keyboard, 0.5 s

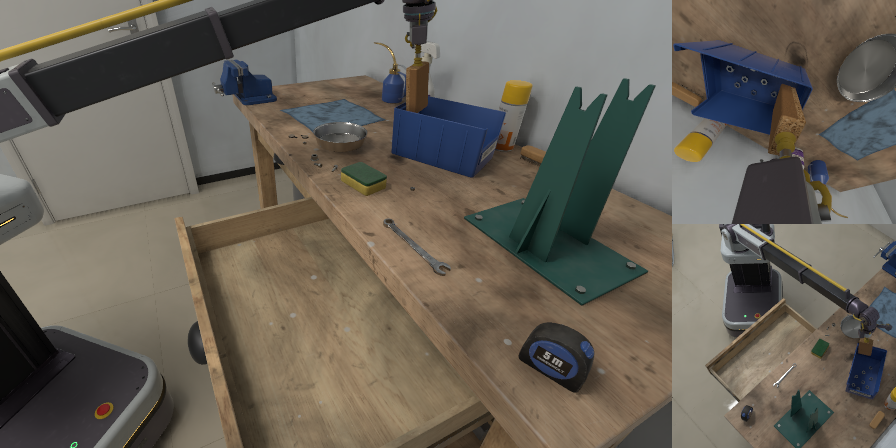R 196 196 925, 12 99 5, -98 12 13, 0. Camera 1302, 1 58 81, 100 -1 0

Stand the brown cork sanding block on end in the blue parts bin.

> d7 f67 w5 k2 j5
